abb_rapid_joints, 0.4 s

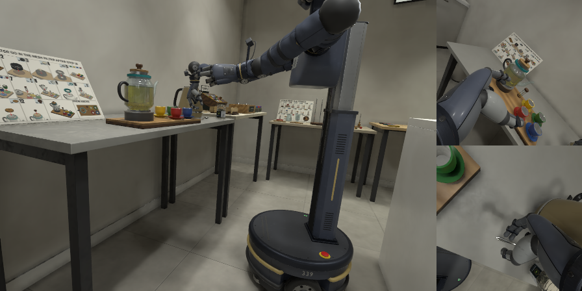R joints 67 17 -51 48 47 -101 35, 625 -207 887, -62 7 -78, 75 -26 -61, 24, tips 14 27 124, 24 66 125, 7 66 125, -10 40 66, -22 40 59. L joints 53 84 -86 136 152 47 6, 499 250 1018, 66 -70 -26, -72 -69 1, 88, tips 15 5 124, 24 -98 126, 7 -99 125, -10 -40 66, -21 -39 59. Torso joints 697. Base. Camera 318 1240 931, 12 -98 -19, -99 -13 7
T_ROB_R: MoveAbsJ [66.8,16.7,-50.9,48.0,47.4,-101.1,35.1], vmax, fine, tool0;
T_ROB_R: g_MoveTo 23.7;
T_ROB_R: Set_thumb [14.4,27.5,124.0];
T_ROB_R: Set_index [23.7,66.1,124.8];
T_ROB_R: Set_middle [6.8,66.3,125.1];
T_ROB_R: Set_ring [-10.0,40.4,66.2];
T_ROB_R: Set_little [-21.7,39.5,59.4];
T_ROB_L: MoveAbsJ [53.0,83.5,-85.5,135.8,152.2,46.8,5.7], vmax, fine, tool0;
T_ROB_L: g_MoveTo 88.3;
T_ROB_L: Set_thumb [14.8,4.7,123.9];
T_ROB_L: Set_index [23.8,-98.4,125.7];
T_ROB_L: Set_middle [6.6,-98.7,125.3];
T_ROB_L: Set_ring [-10.0,-39.8,66.5];
T_ROB_L: Set_little [-21.2,-39.0,59.2];
Set_torso [696.7];
Set_base [0.0,0.0,0.0];

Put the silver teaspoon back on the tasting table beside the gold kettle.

T_ROB_R: MoveAbsJ [62.9,26.4,-51.2,73.7,50.9,-107.4,50.5], vmax, fine, tool0;
T_ROB_R: g_MoveTo 37.3;
T_ROB_R: Set_thumb [15.1,21.5,124.0];
T_ROB_R: Set_index [23.7,72.2,124.8];
T_ROB_R: Set_middle [6.8,72.4,125.1];
T_ROB_R: Set_ring [-10.0,40.4,65.6];
T_ROB_R: Set_little [-21.5,39.5,59.4];
T_ROB_L: MoveAbsJ [53.0,83.5,-85.6,135.9,152.0,46.8,5.8], vmax, fine, tool0;
T_ROB_L: g_MoveTo 96.0;
T_ROB_L: Set_thumb [14.8,12.7,122.9];
T_ROB_L: Set_index [23.8,-105.4,124.7];
T_ROB_L: Set_middle [6.6,-106.7,125.3];
T_ROB_L: Set_little [-20.8,-39.0,59.4];
